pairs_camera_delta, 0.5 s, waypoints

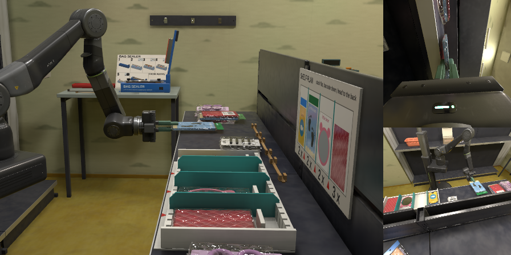R -61 -5 1559, 100 0 5, 1 -98 -21, 8. Base. Camera 342, 0 -98 -22

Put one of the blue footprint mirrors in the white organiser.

position x=-1 y=-41 z=-26 rotation rx=+0.0 ry=+0.0 rz=-0.1 grip=-3 | base forward=+0 left=+0 turn_left=+0.0
